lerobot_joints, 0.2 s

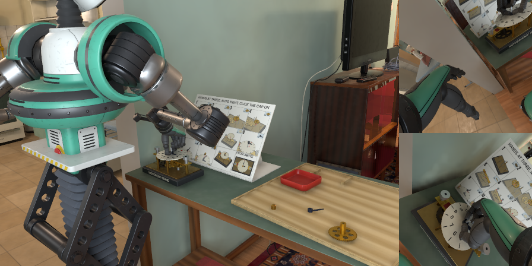R joints 47 12 -82 93 14 -72 65, 410 109 904, 0 -1 -100, 95 33 0, 2, tips 18 33 106, 18 58 108, 7 43 70, -10 40 62, -21 40 56. L joints -57 20 37 138 45 -54 -8, 229 381 941, 0 1 -100, -100 0 0, 96, tips 15 12 123, 21 -106 124, 4 -106 125, -13 -107 122, -28 -104 102. Torso joints 397. Base. Camera -470 -890 1390, 69 66 -29, 68 -73 -5
{"right_j1.pos": 47.1, "right_j2.pos": 12.2, "right_j3.pos": -82.4, "right_j4.pos": 93.2, "right_j5.pos": 14.2, "right_j6.pos": -71.9, "right_j7.pos": 64.6, "right_grip.pos": 3, "right_thumb_x.pos": 17.6, "right_thumb_y.pos": 33.2, "right_thumb_z.pos": 106.2, "right_index_x.pos": 18.3, "right_index_y.pos": 58.2, "right_index_z.pos": 108.0, "right_middle_x.pos": 6.6, "right_middle_y.pos": 43.3, "right_middle_z.pos": 70.2, "right_ring_x.pos": -9.9, "right_ring_y.pos": 40.1, "right_ring_z.pos": 62.4, "right_little_x.pos": -21.0, "right_little_y.pos": 39.6, "right_little_z.pos": 56.2, "left_j1.pos": -56.7, "left_j2.pos": 20.2, "left_j3.pos": 36.8, "left_j4.pos": 138.5, "left_j5.pos": 45.3, "left_j6.pos": -53.6, "left_j7.pos": -8.0, "left_grip.pos": 100, "left_thumb_x.pos": 15.0, "left_thumb_y.pos": 12.0, "left_thumb_z.pos": 123.1, "left_index_x.pos": 21.1, "left_index_y.pos": -105.7, "left_index_z.pos": 124.2, "left_middle_x.pos": 4.0, "left_middle_y.pos": -106.2, "left_middle_z.pos": 125.3, "left_ring_x.pos": -12.6, "left_ring_y.pos": -106.9, "left_ring_z.pos": 121.5, "left_little_x.pos": -28.2, "left_little_y.pos": -104.4, "left_little_z.pos": 102.2, "t1.pos": 396.8, "forward.pos": 0.0, "left.pos": 0.0, "turn_left.pos": 0.0}

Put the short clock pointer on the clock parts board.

{"right_j1.pos": 47.6, "right_j2.pos": 12.4, "right_j3.pos": -81.6, "right_j4.pos": 94.7, "right_j5.pos": 15.0, "right_j6.pos": -73.5, "right_j7.pos": 64.1, "right_grip.pos": 1, "right_thumb_x.pos": 17.5, "right_thumb_y.pos": 36.2, "right_thumb_z.pos": 105.2, "right_index_x.pos": 18.4, "right_index_y.pos": 54.2, "right_index_z.pos": 106.4, "right_middle_x.pos": 6.6, "right_middle_y.pos": 43.2, "right_middle_z.pos": 68.0, "right_ring_x.pos": -9.9, "right_ring_y.pos": 40.1, "right_ring_z.pos": 59.4, "right_little_x.pos": -21.0, "right_little_y.pos": 39.6, "right_little_z.pos": 54.2, "left_j1.pos": -56.7, "left_j2.pos": 20.2, "left_j3.pos": 36.8, "left_j4.pos": 138.5, "left_j5.pos": 45.3, "left_j6.pos": -53.6, "left_j7.pos": -8.0, "left_grip.pos": 100, "left_thumb_x.pos": 15.0, "left_thumb_y.pos": 12.0, "left_thumb_z.pos": 123.1, "left_index_x.pos": 21.1, "left_index_y.pos": -105.7, "left_index_z.pos": 124.2, "left_middle_x.pos": 4.0, "left_middle_y.pos": -106.2, "left_middle_z.pos": 125.3, "left_ring_x.pos": -12.6, "left_ring_y.pos": -106.9, "left_ring_z.pos": 121.5, "left_little_x.pos": -28.2, "left_little_y.pos": -104.4, "left_little_z.pos": 102.2, "t1.pos": 396.8, "forward.pos": 0.0, "left.pos": 0.0, "turn_left.pos": 0.0}
